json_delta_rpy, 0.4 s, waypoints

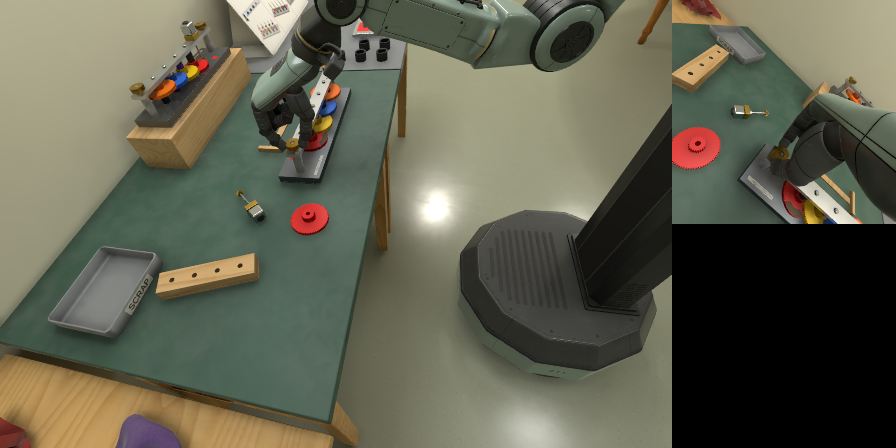R 696 186 917, 1 -1 -100, 99 16 0, 10, tips 20 36 149, 21 76 150, 8 54 76, -14 52 67. Base. Camera 450 665 1310, 24 -58 -78, -97 -20 -15

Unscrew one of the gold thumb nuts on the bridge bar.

{"arm": {"position": {"x": 1.3, "y": 0.0, "z": -1.0}, "rotation": {"roll": 0.4, "pitch": 0.3, "yaw": 32.1}, "grip": 0.00, "thumb": {"thumb_x": 1.0, "thumb_y": 15.2, "thumb_z": -4.2}, "index": {"index_x": 2.0, "index_y": -13.1, "index_z": -3.7}, "middle": {"middle_x": -0.1, "middle_y": -0.7, "middle_z": 0.6}, "ring": {"ring_x": 0.5, "ring_y": -0.6, "ring_z": 0.3}}}
